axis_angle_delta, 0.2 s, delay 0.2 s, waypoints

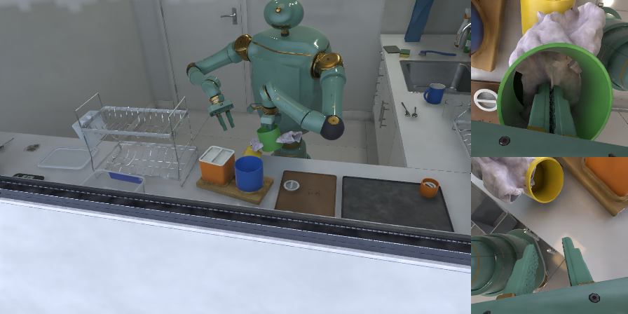R 347 -101 140, 10 56 -82, 99 -17 0, 32. L 314 129 158, 0 0 -100, -93 -38 0, 3. Base. Camera 1330 998 994, -55 -60 -57, -70 71 -7

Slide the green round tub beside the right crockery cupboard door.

right position: 0.0 0.0 -0.1
left position: -0.5 0.9 -0.8; rotation: -0.75 -0.17 0.64 0.4; gripper: 0.0
base: 0.0 0.0 0.0
